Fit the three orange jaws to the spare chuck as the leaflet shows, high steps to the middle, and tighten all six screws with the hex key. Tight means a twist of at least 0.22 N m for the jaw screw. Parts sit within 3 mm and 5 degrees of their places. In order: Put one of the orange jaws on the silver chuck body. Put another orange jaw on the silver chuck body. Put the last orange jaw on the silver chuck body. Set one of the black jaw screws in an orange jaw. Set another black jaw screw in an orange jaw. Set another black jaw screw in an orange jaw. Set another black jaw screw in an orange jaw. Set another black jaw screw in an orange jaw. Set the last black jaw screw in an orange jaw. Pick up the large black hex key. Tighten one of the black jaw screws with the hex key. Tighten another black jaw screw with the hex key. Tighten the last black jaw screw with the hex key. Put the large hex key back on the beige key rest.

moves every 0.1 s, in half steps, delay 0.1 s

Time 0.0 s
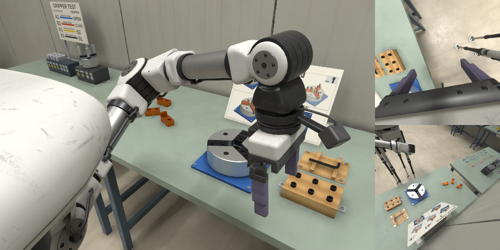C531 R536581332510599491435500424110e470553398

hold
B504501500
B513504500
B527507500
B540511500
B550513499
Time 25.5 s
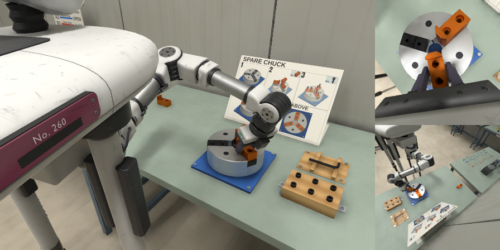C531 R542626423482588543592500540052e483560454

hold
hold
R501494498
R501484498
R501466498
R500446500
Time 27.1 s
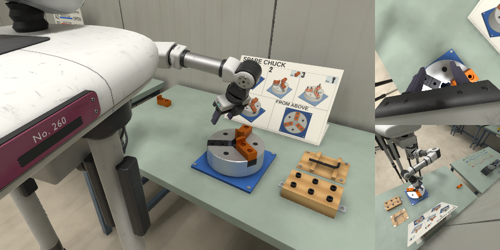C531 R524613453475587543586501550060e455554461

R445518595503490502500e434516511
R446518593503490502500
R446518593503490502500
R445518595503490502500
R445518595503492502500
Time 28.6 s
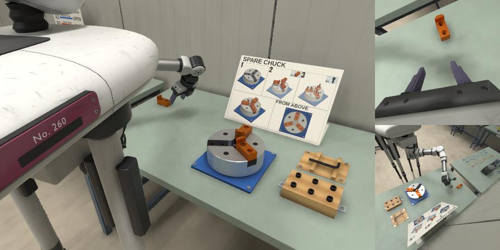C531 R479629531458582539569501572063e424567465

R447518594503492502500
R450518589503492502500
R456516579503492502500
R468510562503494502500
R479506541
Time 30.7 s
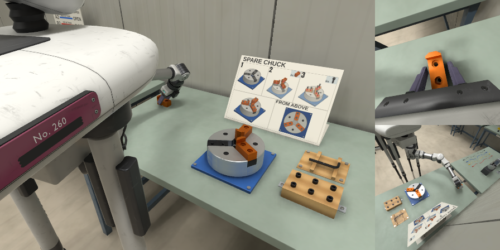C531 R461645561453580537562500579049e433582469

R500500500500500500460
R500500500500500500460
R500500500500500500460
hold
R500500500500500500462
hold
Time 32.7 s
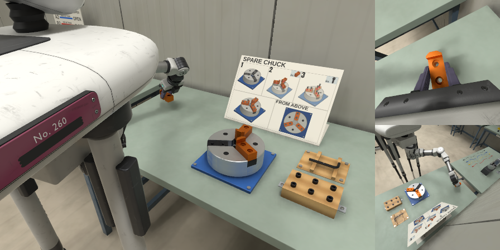C531 R469632548466580550582499558035e416568464

R534494439497538501500
R534494439497538501500
R534492439500540500500
R534492439500540500500
R535492437498538499500
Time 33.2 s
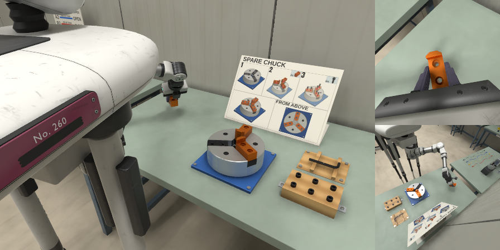C531 R478630531485579559597500525035e405562458

R535492437498538499500
R534492439500538500500
R534492439500538500500e467512486
R535492437500540500500e462532490
R535492437500540500500
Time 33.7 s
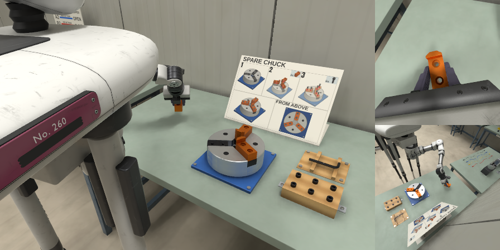C531 R486628516504580560600500493035e399562454

R533492436500538500500
R534492434498538499500
R534492434498538499500
R534492434500538500500
R534492434500538500500
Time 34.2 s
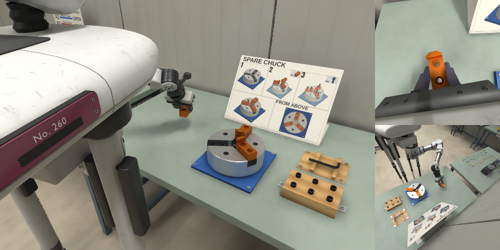C531 R496626497527580554590500455035e391564451

R534492434498540499500
R533492433498540499500
R533492433500538500500
R533492432500538500500
R533492432500540500500e497498498
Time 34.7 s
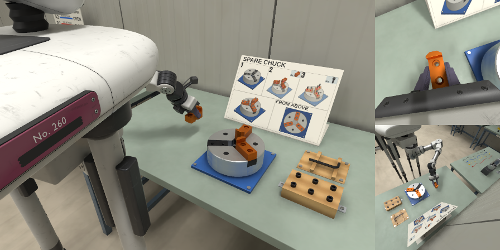C531 R504624482542580542571500429035e389565449

R531492432498540499500e501498498
R531492432498538499500e503500502
R531490432501538498500
R532492431501538498500
R529492431500538500500
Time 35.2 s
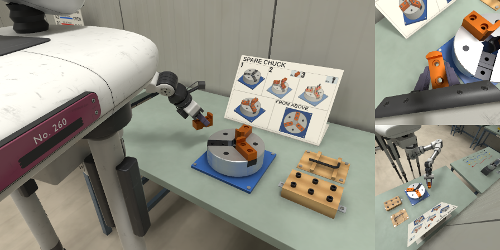C531 R512622463555580525541500409035e390565450

R529492431500540500500
R530494430500540500500
R529496431498538499500
R525496438498534499500
R522496448500530500500
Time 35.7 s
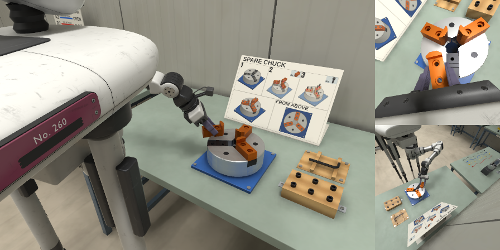C531 R521621443560580502503500400035e396568455

R516496463500522500500
R511498476500512500500
R503500490500506500500
hold
R500498500
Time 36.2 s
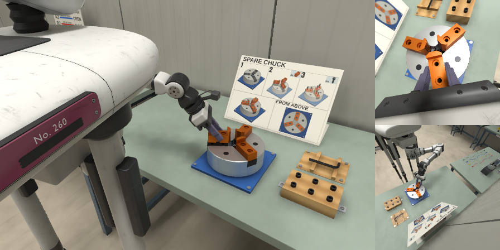C531 R524621436560580493489500401035e400569457

R500498500
hold
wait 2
R500502500
R500504500
R500510500
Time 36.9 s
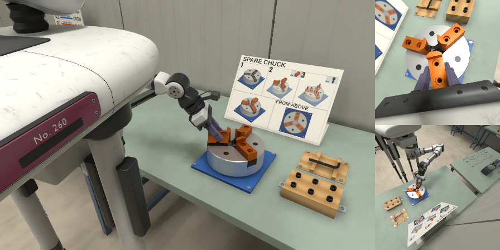C531 R524621436560580493489500401035e400569457

R499512502
R499514502
R498514499
R498510499
R500506500
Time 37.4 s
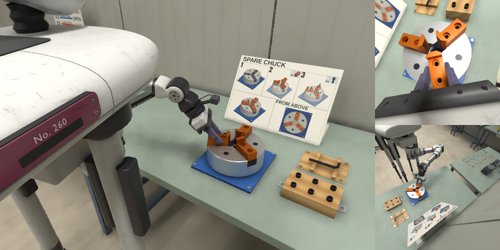C531 R524625436560580493489500401035e400571458

R500506500
hold
hold
R500504500500500500517
hold
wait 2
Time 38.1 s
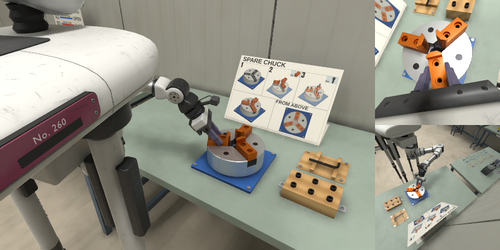C531 R524625436560580493489500401035e400571458

hold
hold
R498494499
R497484501
R496466500
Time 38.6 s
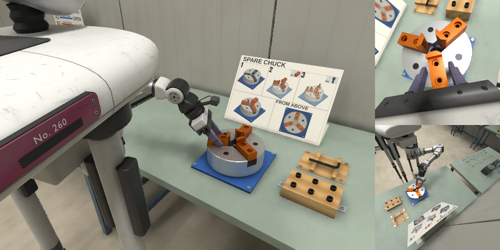C531 R524625436560580493489500401052e400571458

R497448498
R506446490500500504496
R524458477501500510500
R546474459502500517490
R565490445503500523500e631456532
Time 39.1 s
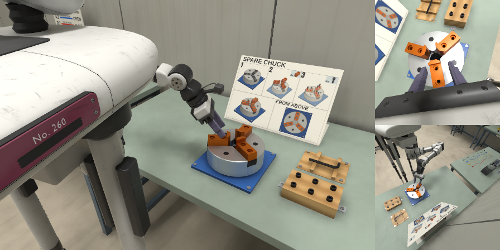C531 R528613431554584494489500401052e409560459

R574504436504500525485e655486538
R577512435502500524500e665504528
R576518437502500526497e662500510
R575524439503500527500e659510497
R573530438504500525500e656520484
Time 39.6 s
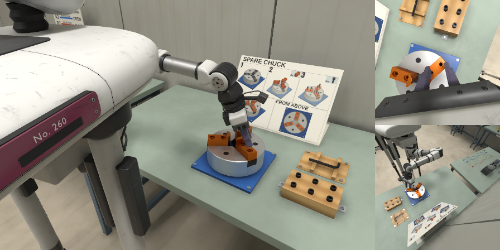C531 R546615416535594496489499401034e443559464

R573536440504500525500e647516470
R570542440504500525500
R570546440504500525500
R565546445503500523500
R557542451503500520500
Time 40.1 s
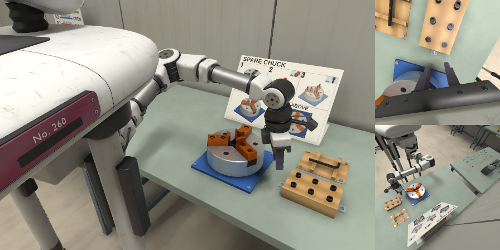C531 R565626400511599499489500401034e481562455

R544532463501500514500
R528522474501500510500
R514512487502500505500
hold
R503500499
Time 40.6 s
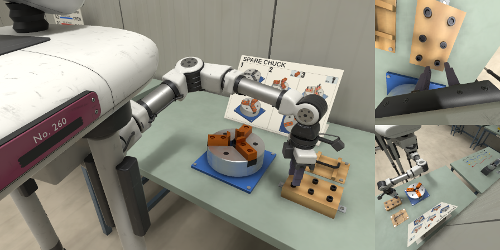C531 R574633393500600501489501401034e499567445

hold
hold
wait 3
R500504500500500500497
R500508500500500500493
R502516501
